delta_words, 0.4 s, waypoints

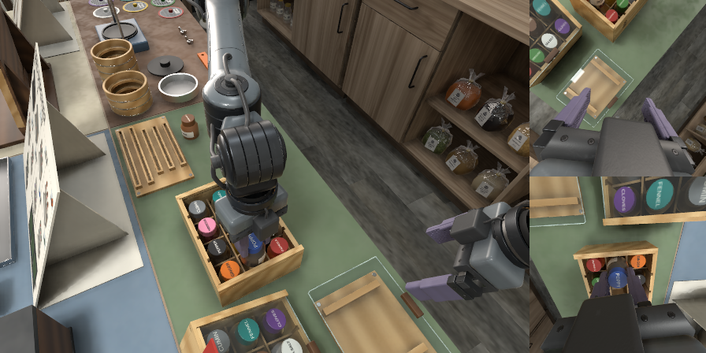R -13 494 272, -1 100 0, -82 -1 -57, 33. L 246 447 215, -36 91 23, 54 0 84, 94. Base. Camera 1415, 1 77 64, 100 -1 0

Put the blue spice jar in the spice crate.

R down 10 close 3 L right 0 B500500500
